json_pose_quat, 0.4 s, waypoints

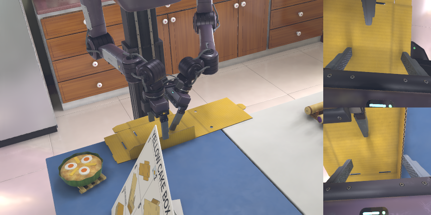R 404 -138 816, -1 0 -100, 100 3 -1, 110. L 321 -77 780, -4 -51 -86, -100 0 4, 109. Base. Camera 1396 -458 1534, -81 28 -53, 38 92 -9
{"right": {"position": [0.404, -0.138, 0.816], "rotation": [0.001, -0.698, -0.717, 0.003], "gripper": 0.110}, "left": {"position": [0.321, -0.077, 0.780], "rotation": [0.200, 0.688, -0.677, 0.171], "gripper": 0.109}, "base": [0.000, 0.000, 0.000]}

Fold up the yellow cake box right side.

{"right": {"position": [0.421, -0.138, 0.829], "rotation": [0.001, -0.697, -0.717, 0.003]}, "left": {"position": [0.321, -0.077, 0.773], "rotation": [0.207, 0.691, -0.674, 0.159], "gripper": 0.110}}
